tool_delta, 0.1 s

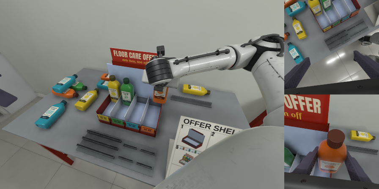R 97 333 436, 21 68 71, 96 -1 -28, 70. L -321 154 193, 16 97 21, 80 0 -61, 128. Base. Head -30 43. Camera 591, 0 68 73, 100 0 0

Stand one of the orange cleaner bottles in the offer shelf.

R497481510500503501490 L500501500500500500500 B500500500 E500500
